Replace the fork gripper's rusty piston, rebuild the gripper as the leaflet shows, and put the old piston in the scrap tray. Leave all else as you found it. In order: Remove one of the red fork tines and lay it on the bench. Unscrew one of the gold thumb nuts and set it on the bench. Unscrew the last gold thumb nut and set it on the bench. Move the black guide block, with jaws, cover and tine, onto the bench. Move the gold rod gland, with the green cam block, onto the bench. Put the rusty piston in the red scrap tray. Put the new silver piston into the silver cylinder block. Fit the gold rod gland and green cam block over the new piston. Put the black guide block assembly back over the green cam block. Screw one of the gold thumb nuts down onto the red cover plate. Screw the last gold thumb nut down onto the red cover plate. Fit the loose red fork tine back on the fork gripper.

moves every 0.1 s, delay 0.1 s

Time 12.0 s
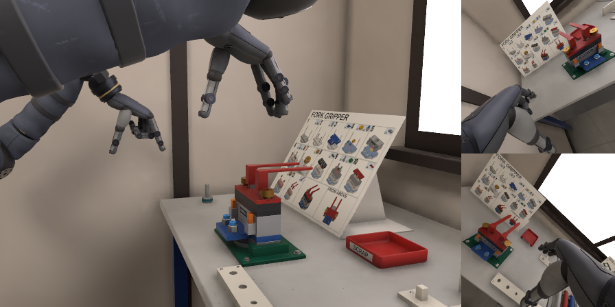C509 R503508403500600500590500543096t515488623i521606624m504606625r487607622l472604602e507478315 L441533483500600500410500457072t515512623i516395624m506456574r490460566l479461560e363538467

R499500501 B513501574
B513501575
B513501574
B513501571
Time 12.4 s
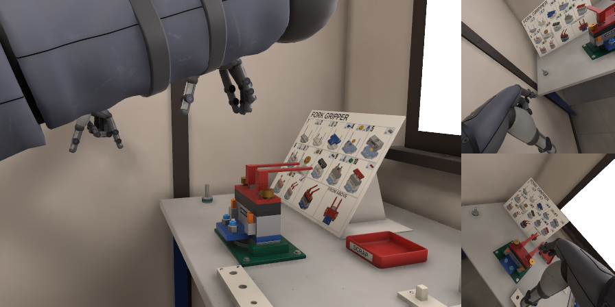C509 R490508429500600500578500562096t515488623i521606624m504606625r487607622l472604602e514478344 L412534493500600500422500438072t515512623i516395624m506456574r490460566l479461560e339539460

B512501565
B511501557
R501499499 B509501548
B507500538
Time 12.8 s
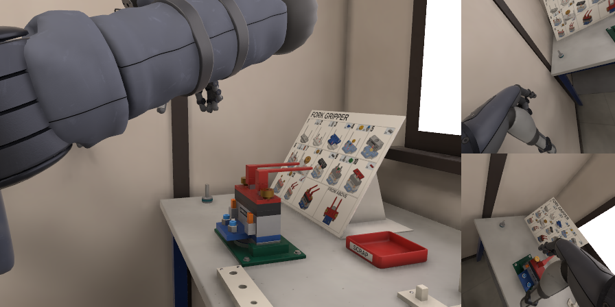C509 R475508448500600500565500576096t515488623i521606624m504606625r487607622l472604602e514478371 L386534496500600500435500424072t515512623i516395624m506456574r490460566l479461560e320539450

L501499499 B504500525
R501500498 B502500513
R502500498 L502499499
hold
